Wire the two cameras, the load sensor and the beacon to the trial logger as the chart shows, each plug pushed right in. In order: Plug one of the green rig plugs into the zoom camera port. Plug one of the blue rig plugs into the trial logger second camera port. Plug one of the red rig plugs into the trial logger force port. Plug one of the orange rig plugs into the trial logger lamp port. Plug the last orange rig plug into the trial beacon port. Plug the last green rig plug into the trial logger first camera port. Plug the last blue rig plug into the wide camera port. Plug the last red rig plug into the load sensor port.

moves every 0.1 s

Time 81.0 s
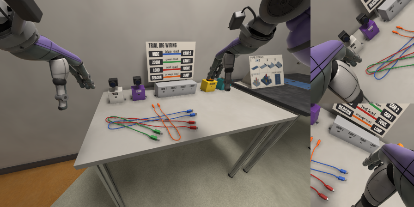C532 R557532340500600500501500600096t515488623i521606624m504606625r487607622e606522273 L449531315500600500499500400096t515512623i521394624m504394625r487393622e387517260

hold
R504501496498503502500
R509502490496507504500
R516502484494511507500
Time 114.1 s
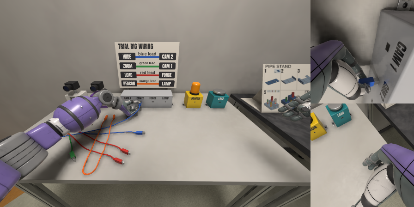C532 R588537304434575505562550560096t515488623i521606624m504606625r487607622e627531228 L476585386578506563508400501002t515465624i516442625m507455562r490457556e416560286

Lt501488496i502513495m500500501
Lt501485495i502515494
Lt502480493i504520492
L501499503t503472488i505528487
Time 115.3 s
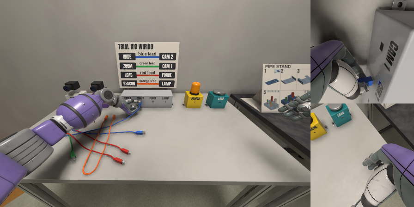C531 R588537304434575505562550560096t515488623i521606624m504606625r487607622e627531228 L476585389578507562508400502000t514462623i516441626m507455563r490457556e419559288

L502495510
L502495511
L502495510
hold
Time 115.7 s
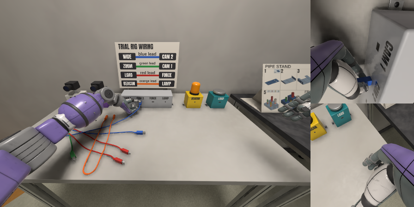C531 R588537304434575505562550560096t515488623i521606624m504606625r487607622e627531228 L476584391578507562508400502000t512461623i515440626m507455563r490457556e421558289

hold
hold
L501498501
L501500496i507535482
L501500497t505480491i505527488m500500502r500501502
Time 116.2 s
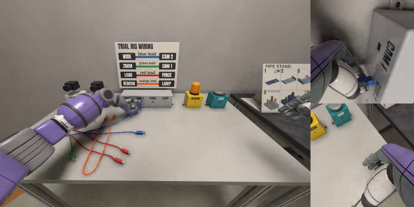C532 R588537304434575505562550560096t515488623i521606624m504606625r487607622e627530227 L476584389578507563508400501000t514461623i516440626m507455563r490457556e419559288

Lt502496498i501509496m500501503r500503506
Lt501508501i500497499m499501509r500501507
Lt500509501i499495499r500502507
L498499498t500510501i499495500r500501505
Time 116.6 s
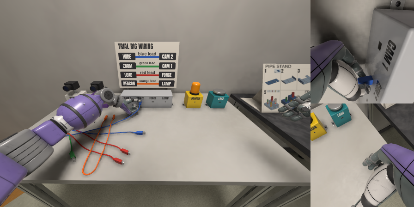C532 R588537304434575505562550560096t515488623i521606624m504606625r487607622e627530227 L476584389578506563508400500006t515467624i516437625m506456571r490459563e419559287

L495499497t500505501m500500503
L492499495t500501500
L488498492t500499500i500501500
L482497489m500500501
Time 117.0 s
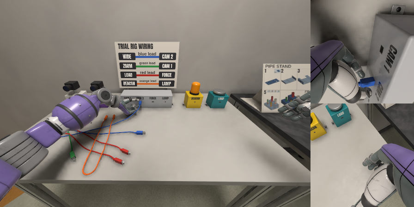C532 R588537304434575505562550560096t515488623i521606624m504606625r487607622e627530227 L473583387578506563508400500012t515472624i515434625m506456574r490460566e416559286

L480495487500501501500
L485494487500505503500e484493492
L493493488500509506500
L497491487500513510500
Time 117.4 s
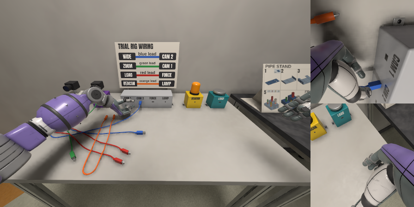C532 R588537304434575505562550560096t515488623i521606624m504606625r487607622e627531227 L467582382580509559511401500011t515471624i515435625m506456574r490460566e409557282

L497491483500517513500
L496487480502521516500
L497487478503522517500
L497486476505523517500
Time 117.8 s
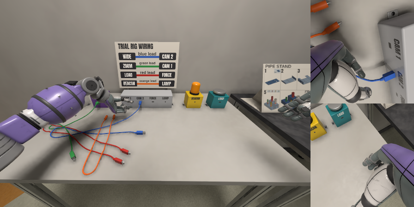C532 R588537304434575505562550560096t515488623i521606624m504606625r487607622e627531227 L466577373590527534532406491011t515471624i515435625m506456574r490460566e408551283

L497487475506524517500
L496489475508524516500
L497491475510524515500
L497492474511524514500
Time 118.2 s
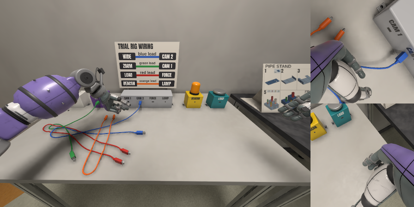C532 R588537304434575505562550560096t515488623i521606624m504606625r487607622e627531227 L464573361588547508546418466011t515471624i515435625m506456574r490460566e404547281

L498494474512524513500e486492489
L498498474513524511500
L498502473514524509500
L498505472515524508500
